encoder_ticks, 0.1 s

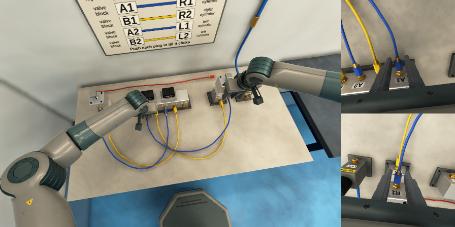R joints 91 34 -101 90 -99 73 -123, 715 -201 142, 20 0 -98, -1 100 0, 31. L joints 80 34 -98 86 73 -69 56, 713 213 48, 20 0 -98, 0 100 0, 31. Torso joints 805. Base. Camera 387 121 797, 39 -4 -92, -14 -99 -1
3082,2439,900,3069,918,2878,651,31,2962,2439,928,3026,2878,1266,2687,31,805,0,0,2048

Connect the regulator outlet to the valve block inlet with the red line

3095,2441,904,3079,927,2891,661,31,2980,2447,924,3048,2882,1255,2705,31,805,0,0,2048
